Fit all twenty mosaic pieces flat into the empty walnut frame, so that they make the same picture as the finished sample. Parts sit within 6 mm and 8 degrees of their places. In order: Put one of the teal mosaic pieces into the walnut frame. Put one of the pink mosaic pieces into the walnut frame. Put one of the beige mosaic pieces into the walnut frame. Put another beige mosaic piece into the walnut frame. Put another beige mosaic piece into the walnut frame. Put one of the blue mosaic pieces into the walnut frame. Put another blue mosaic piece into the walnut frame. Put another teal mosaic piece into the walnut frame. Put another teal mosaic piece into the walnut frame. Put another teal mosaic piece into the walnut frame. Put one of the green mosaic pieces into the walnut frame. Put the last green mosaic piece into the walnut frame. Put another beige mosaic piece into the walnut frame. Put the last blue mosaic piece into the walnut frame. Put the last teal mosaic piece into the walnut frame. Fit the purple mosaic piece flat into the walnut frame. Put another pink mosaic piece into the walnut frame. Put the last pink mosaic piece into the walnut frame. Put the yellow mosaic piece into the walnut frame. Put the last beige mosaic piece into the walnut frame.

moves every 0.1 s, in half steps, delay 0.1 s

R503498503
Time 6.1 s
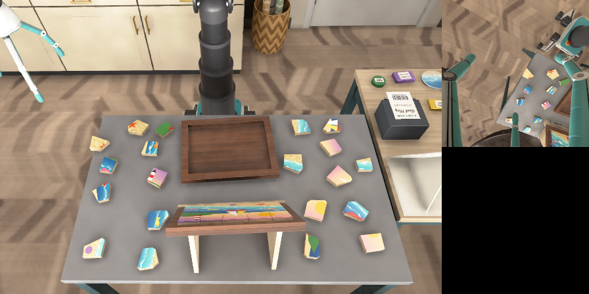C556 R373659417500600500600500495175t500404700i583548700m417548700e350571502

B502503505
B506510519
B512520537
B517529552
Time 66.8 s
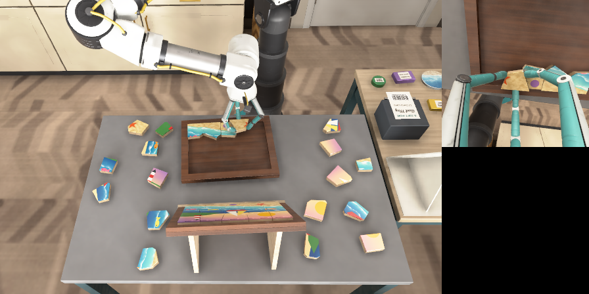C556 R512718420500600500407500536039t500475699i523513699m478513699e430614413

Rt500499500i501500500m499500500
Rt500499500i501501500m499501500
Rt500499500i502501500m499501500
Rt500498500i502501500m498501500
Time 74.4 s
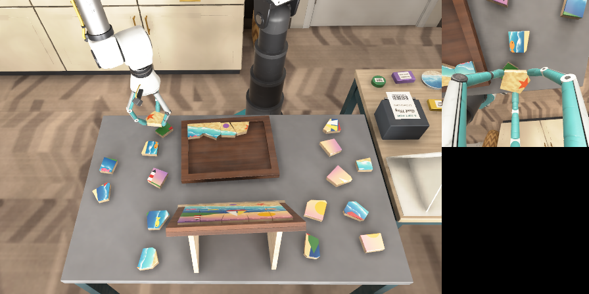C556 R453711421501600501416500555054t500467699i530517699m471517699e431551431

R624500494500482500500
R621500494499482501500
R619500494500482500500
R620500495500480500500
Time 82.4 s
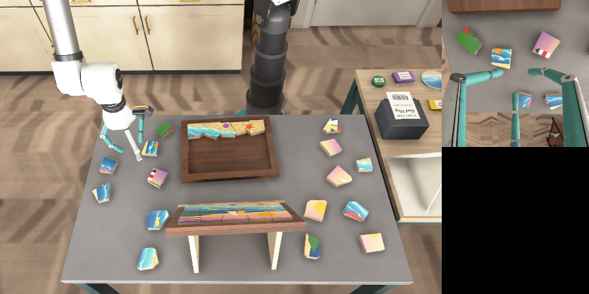C556 R427713392500600500459500409059t500464700i531518700m469518700e419565442

R443504485500476500500e475548526
R452506487500480500500e470562540
R464508491499486501500e467572546
R476510496499490501500e471572542
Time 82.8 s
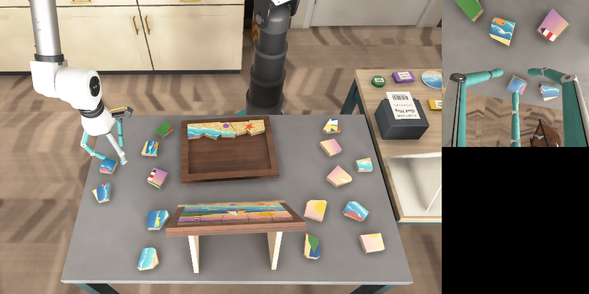C556 R416714389500600500473500404059t500464700i531518700m469518700e414574449

R483508495500492503500e473576546
R483508495501492501500e475590553
R484510496501494501500e477608556
R484510496500494503500e483620558
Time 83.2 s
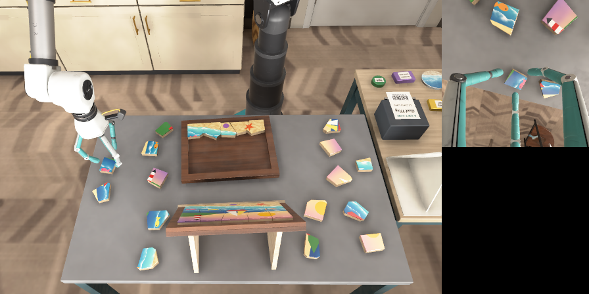C556 R412716388500600500479500402059t500464700i531518700m469518700e410587459

R490514496
R494512497500496503500
hold
hold
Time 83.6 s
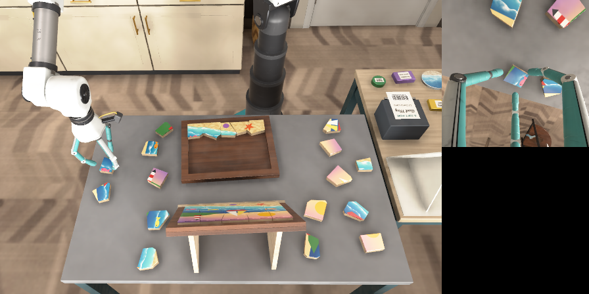C556 R410719387499600500481500402059t500464700i531518700m469518700e408598463

hold
hold
hold
Re499530507
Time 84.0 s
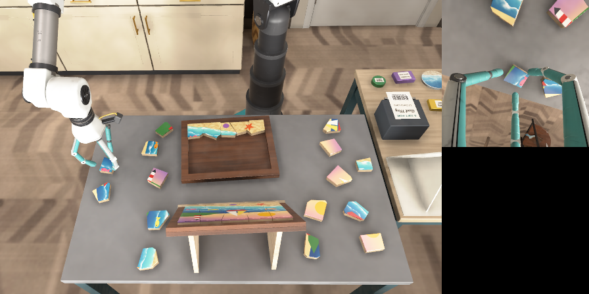C556 R410719387498600500481500402059t500464700i531518700m469518700e408598463

hold
hold
hold
hold
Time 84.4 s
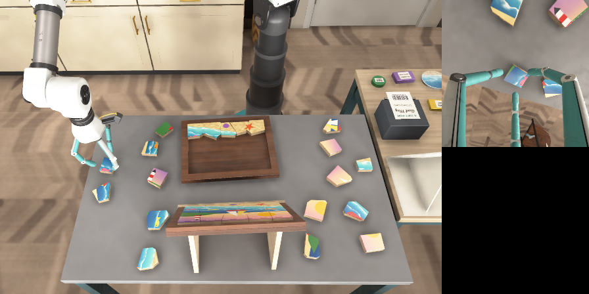C556 R410719387498600500481500402059t500464700i531518700m469518700e408601465

hold
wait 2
R506496500
hold
hold
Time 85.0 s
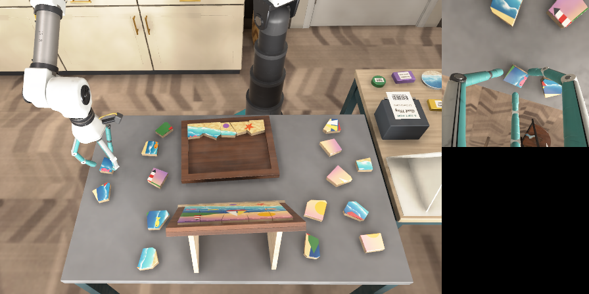C556 R410719387498600500481500402059t500464700i531518700m469518700e408601465

hold
R501502499500506500500
R503506497500510500500
R501510496500512500500
R501514496500510500500
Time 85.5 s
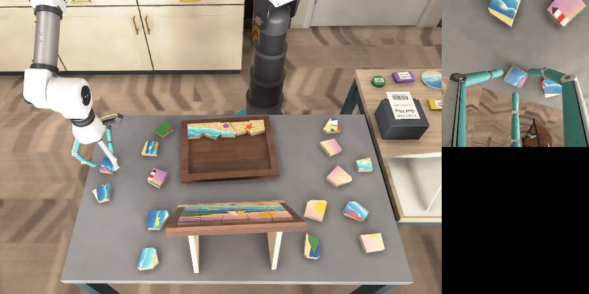C556 R410720386498600500478500403059t500464700i531518700m469518700e408601464

R501516499
R503516500499504499500
R501514501
R501508501
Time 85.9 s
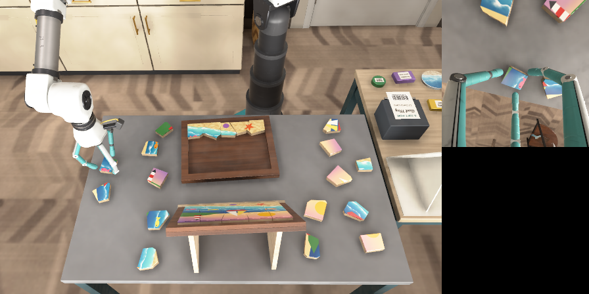C556 R410723386499600500474500404059t500464700i531518700m469518700e408602463

hold
R503500500
hold
Rt500505500i495497500m505498500
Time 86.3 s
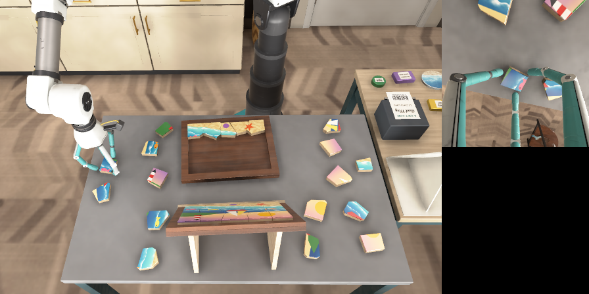C556 R410724386499600500473500404059t500464700i531518700m469518700e409602462

hold
Rt500505500i495497500m505498500
Rt500505500i496497500m504497500
Rt500503499i496498499m504497499
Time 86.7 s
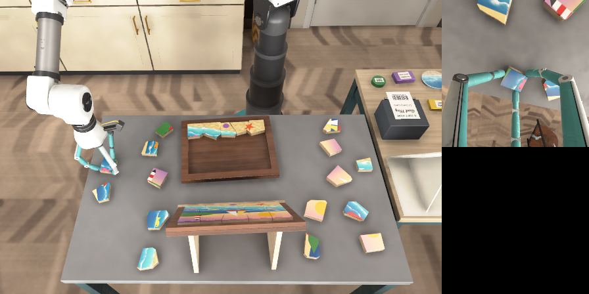C556 R410724386499600500473500404048t500469700i526515700m474516700e409602462

Rt500506499i492496498m508495498
hold
Rt500505499i493496498
Rm508496498
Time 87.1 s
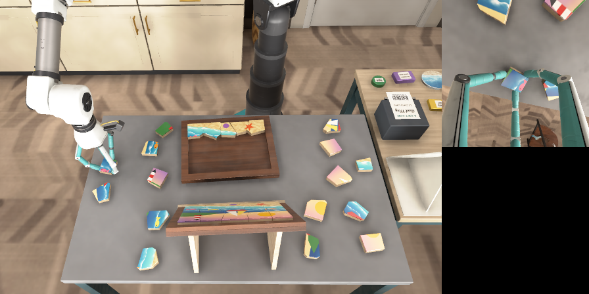C556 R410724386499600500473500404042t500473699i523513699m475514699e409602462

hold
Ri494498499
hold
R503492503
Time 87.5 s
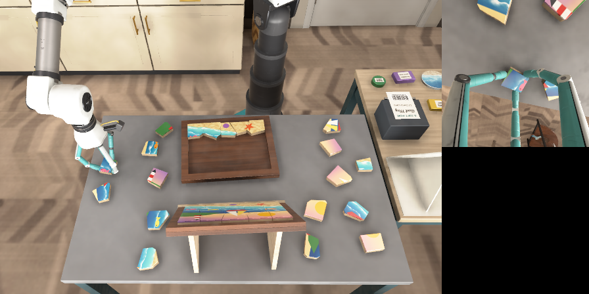C556 R410724386499600500473500404042t500473699i524513699m475514699e409602462

R503482503
R506468503501502499500e499500507
R509456503501506499500e499498510
R517452502500516500500
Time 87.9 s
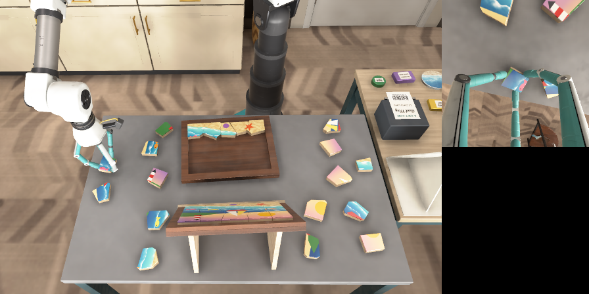C556 R410720386500600500472500404042t500473699i524513699m475514699e408601464

R527456506500530500500i493498498
R536466509500538500500
R539474512500544500500
R540478510500544500500e500496503
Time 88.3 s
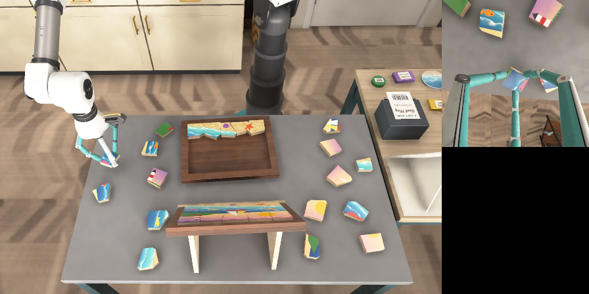C556 R416713387500600500450500413042t500473699i523513699m475514699e408598467

R539484512500544500500e500500503
R540488510501544499500e500502497
R540494510501544499500e500500494
R541496509501546499500e500498492
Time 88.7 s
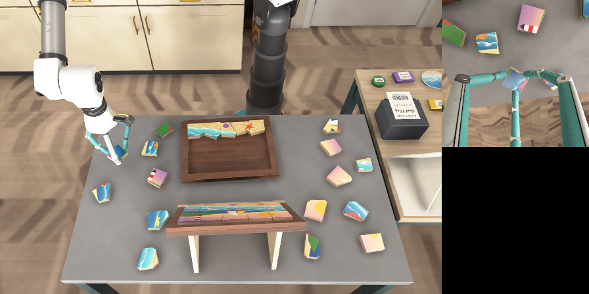C556 R423712389500600500429500430042t500473699i523513699m475514699e408597468

R540498510500544500500e500502494
R537498510500544500500e501502493
R539498512500544500500i493499499e500504497
R539496512500546500500e501504493
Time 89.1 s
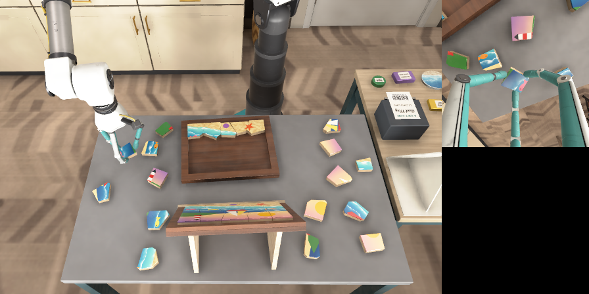C556 R428712391500600500414500449042t500473699i523513699m475514699e408597468

R537494510500546500500e500502494
R539498512500544500500e501502490
R537498510500544500500e501504490
R540498510500544500500e500504492
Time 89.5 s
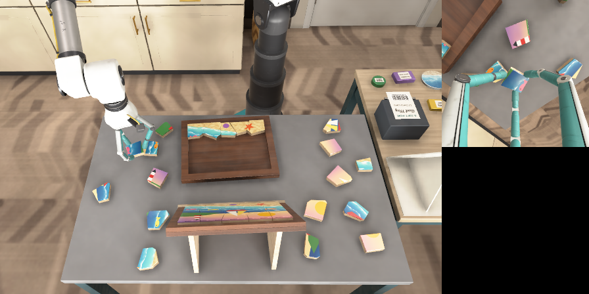C556 R435712393500600500403500477042t500473699i523514699m475514699e408596468

R538496509500544500500e500504492
R538498509500544500500e500504489
R539500512500544500500e501506490
R540498510500546500500e501508490
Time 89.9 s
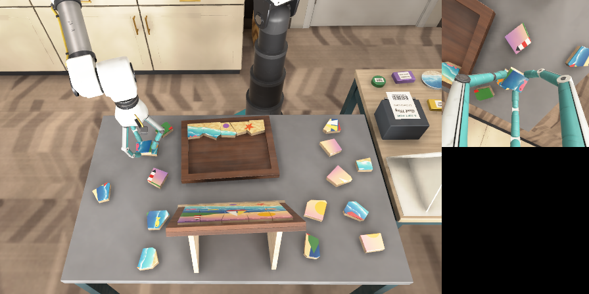C556 R441712394500600500400500501042t500473699i523514699m475514699e408597467

R540498510500546500500m508497498e501510490
R540496510500546500500
R540496510500544500500
R537496510500544500500
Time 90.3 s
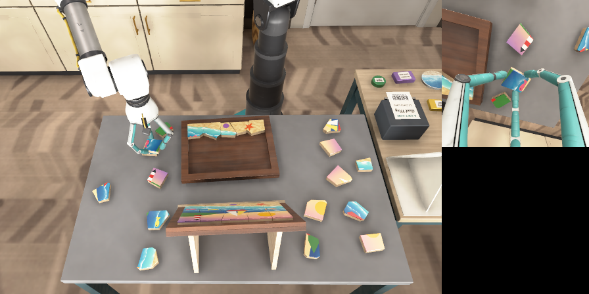C556 R447712396500600500404500529042t500473699i523514699m475514699e408597466

R539496512500544500500
R539498512501544499500e501510487
R541498512501544499500e501514487
R540498510500544500500e501514487
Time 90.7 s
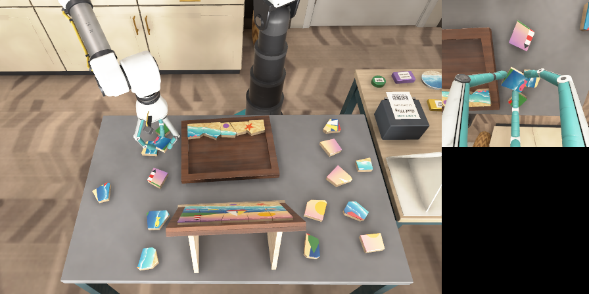C556 R454711398501600500415500553042t500473699i523514699m475514699e408598464

R540498510500544500500e501512487
R539498512500546500500e501510484
R540498510500546500500e501510484
R540496510500544500500e502510483
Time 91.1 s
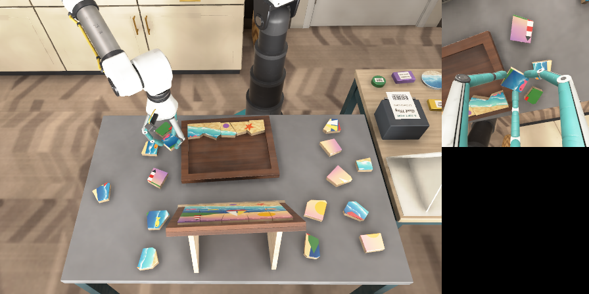C556 R460711400501600500433500574042t500473699i523514699m475514699e409600462

R539498512500544500500e502510483
R538500509500544500500t500502500m509498498e501510482
R538502509500546500500e502512480
R540508510500544500500
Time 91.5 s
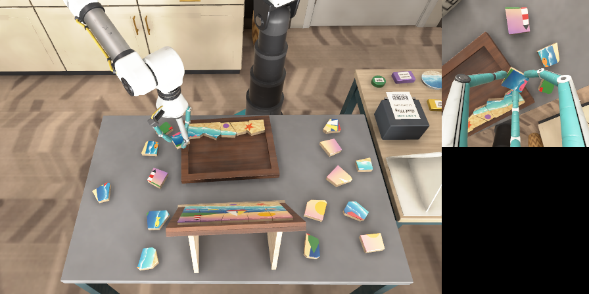C556 R467712402501600500456500590042t500473699i524514699m476515699e409602458

R540512510500544500500i492498498m508497498
R537516510500542500500
R534516510500540500500
R529514508500534500500
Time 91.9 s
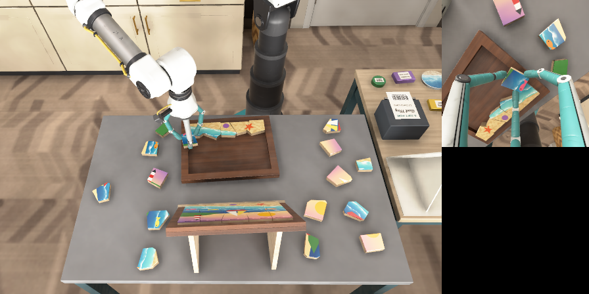C556 R474715403500600500483500599042t500473699i523514699m476515699e410603453

R523510508500526500500
R516506507500518500500e503508491
Re501506499
hold
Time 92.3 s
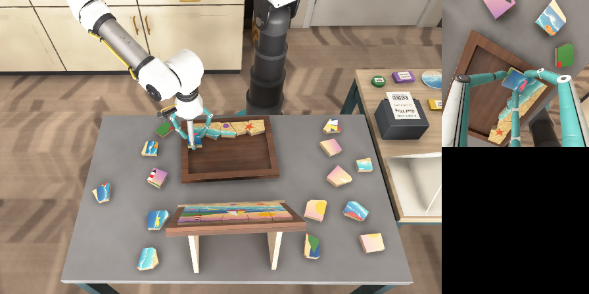C556 R476716404500600500493500600042t500473699i523514699m476515699e411604450

hold
R501498501
hold
R501500501
R501504501
R501508501
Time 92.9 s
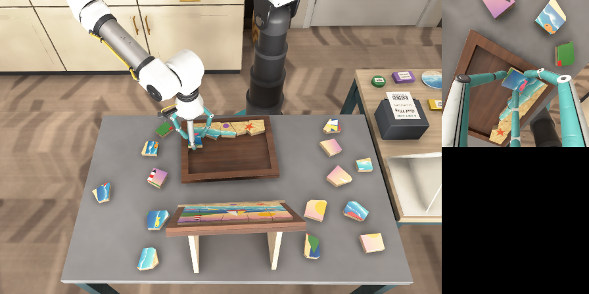C556 R476717404501600500493500600042t500473699i523514699m476515699e411604450

R501510501500498500500
R501510501
R501508501
R501508501
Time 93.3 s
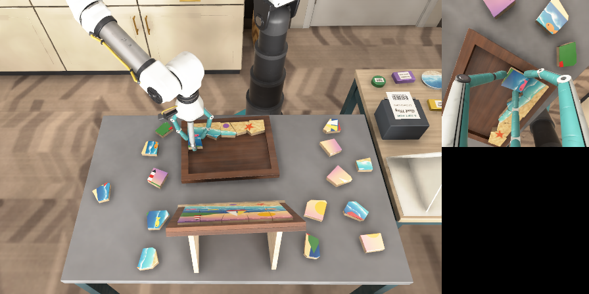C556 R476719404501600500492500600042t500473699i523514699m476515699e411604448

R501508501
R500506503
R497504506
hold
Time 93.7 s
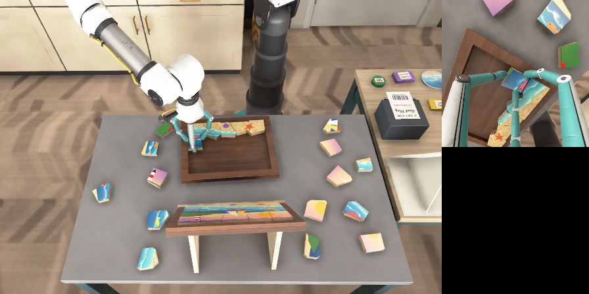C556 R476720404501600500492500600042t500473699i523513699m476515699e411604448

Ri493499499
hold
hold
Rt500501500i497500500m504498499
Rt500499500i500499500m500500501
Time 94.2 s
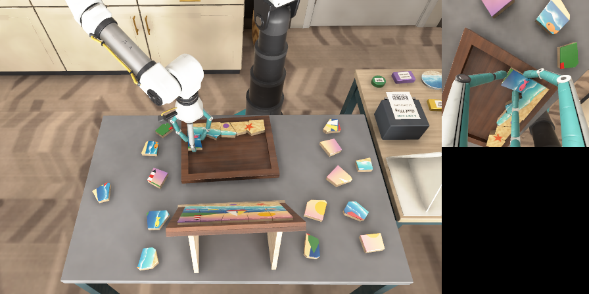C556 R476720405500600500492500600042t500473699i523513699m475514699e411604448

Ri501500500m499501500
Rt500498500i502501500m499501500
Rt500498500i503502500m499501499
Rt500497500
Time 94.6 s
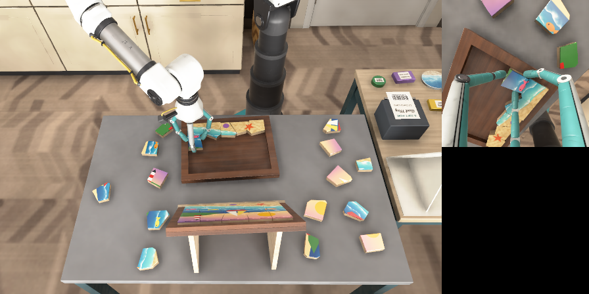C556 R476720405500600500492500600046t500471699i524513698m472515700e411604448

Ri503502501m499501500
Rt500499500i503502501m500501500
Rm501500500
Ri504503501
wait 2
R500488503e500488503
R500478500i503502501
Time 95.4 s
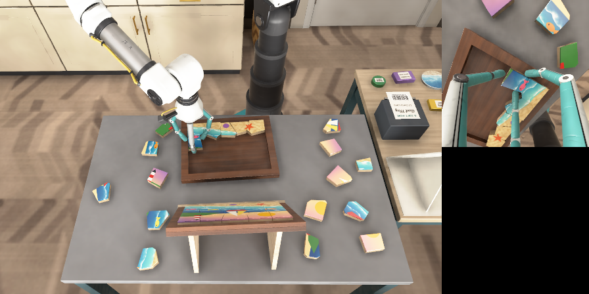C556 R476720405500600500492500600049t500469699i526515699m473516699e411604448

R495466490500496500500i501500500
R489462476500492500500t500498500i501500500m499501500
R476466450500484500500m498501500
R464474427500476500500t500497500i501501500e501500493
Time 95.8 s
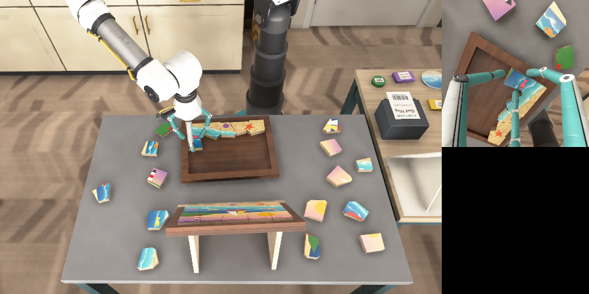C556 R474715402501600500489500599052t500468699i529516699m472516699e411602450

R454484409500470500500e505504480
R449490402500468500500t500498500i502501500m498501500e508506471
R445494404500468500500i501501500e509502464
R444498405499468501500t500498500i502501500m498501500e512502461
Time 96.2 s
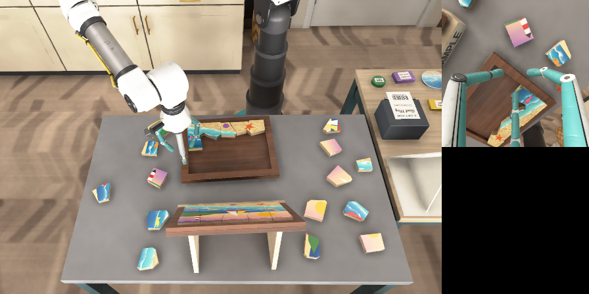C556 R466712386501600501472499596056t500465699i530517699m470517699e412602445

R444498405499468501500t500499500e513502457
R448496404497466500500t500499500e517502450
R451498401497466500500m499500500e521502443
R456498398499466501500e525502436
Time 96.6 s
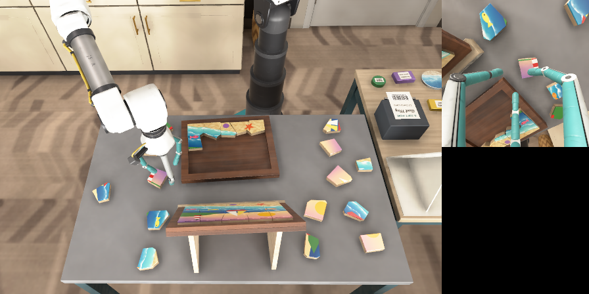C556 R456713369501600501453500589059t500464699i531518699m469518699e415603437

R469502399499468501500
R482508403499470501500
R495518418499474501500
R502524436497480500500
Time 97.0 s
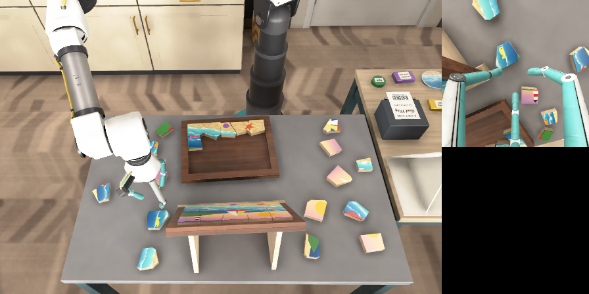C556 R451714349500600501436499577060t500464699i531518699m469518699e421603424

R507524457497486500500
R506518473497492500500
R504510487
hold
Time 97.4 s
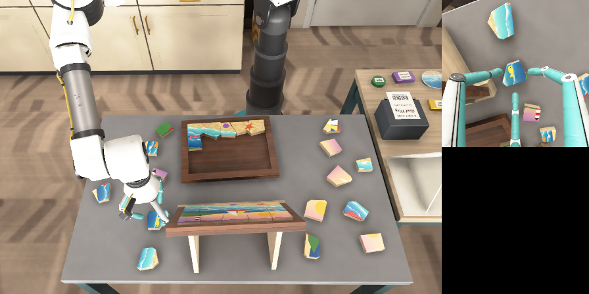C556 R452719342500600501431500572060t500464699i531518699m468518699e425603417

hold
hold
hold
hold
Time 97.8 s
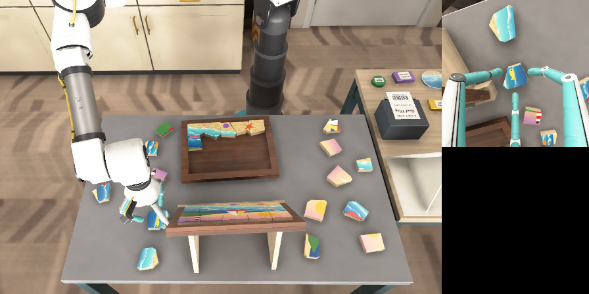C556 R452719342500600500431500572060t500464699i531518699m468518699e426603417

R503496506
R502494507
hold
hold
hold
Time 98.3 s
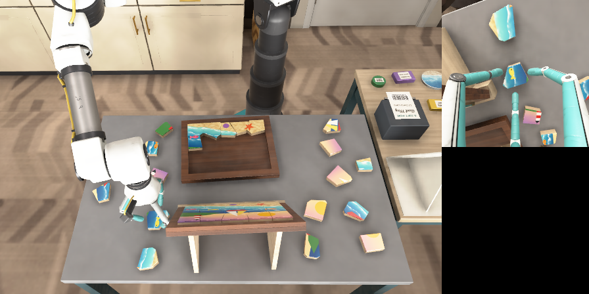C556 R452719342500600500431500572060t500464699i531518699m468518699e425603417

R502500504500498500500
R502504504
R502512504
R502516504
R500516503
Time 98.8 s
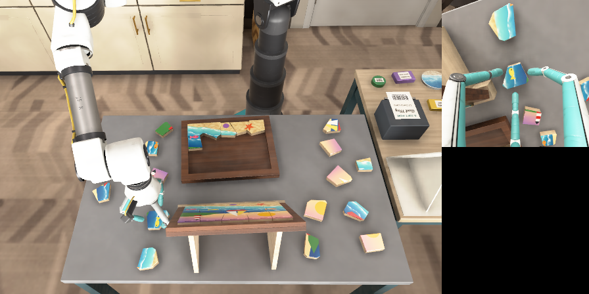C556 R452721342500600500430500572060t500464699i531518699m468518699e426603416

R500516503
R500512503
hold
R502502504
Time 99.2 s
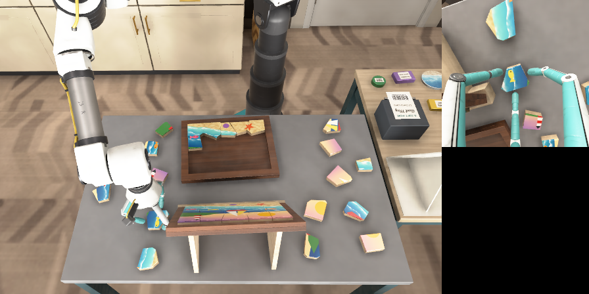C556 R452724342500600500430500572060t500464699i531518699m468518699e427603415

hold
hold
hold
Rt500505500i496498500m504498500
hold
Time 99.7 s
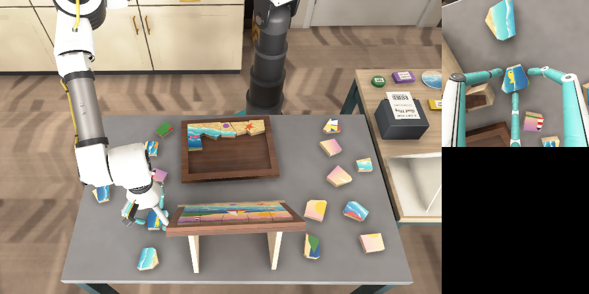C556 R452724342500600500430500572059t500464699i531518699m469518699e427603415

Rt500505500i496498500m504498500
Rt500505500i496498500m504498500
Rt500501500i499499500m501500500
Rt500504499i494496499m506496499
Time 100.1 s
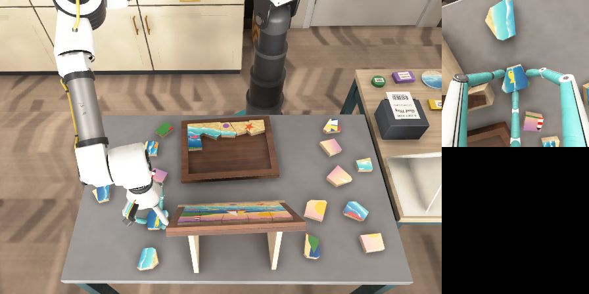C556 R452724342500600500430500572048t500471699i526516700m474515699e427603415

Rt500505498i493495498m507496498
Rt500506499i492496498
hold
Rm506497499
